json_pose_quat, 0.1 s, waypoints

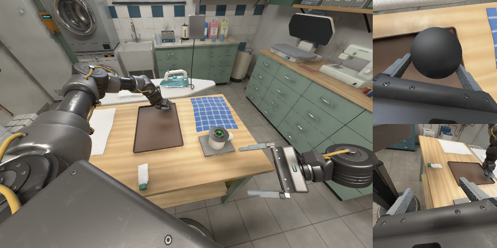R 345 -56 261, -26 85 -45, 78 46 42, 110. L 688 499 59, 52 12 -85, 23 -97 0, 104. Base. Camera 123 36 622, 62 31 -72, 45 -90 0
{"right": {"position": [0.345, -0.056, 0.261], "rotation": [0.332, -0.327, -0.788, -0.403], "gripper": 0.110}, "left": {"position": [0.688, 0.499, 0.059], "rotation": [0.030, -0.955, -0.111, -0.274], "gripper": 0.104}, "base": [0.000, 0.000, 0.000]}

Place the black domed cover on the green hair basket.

{"left": {"position": [0.684, 0.485, 0.087], "rotation": [0.031, -0.954, -0.111, -0.275], "gripper": 0.099}}
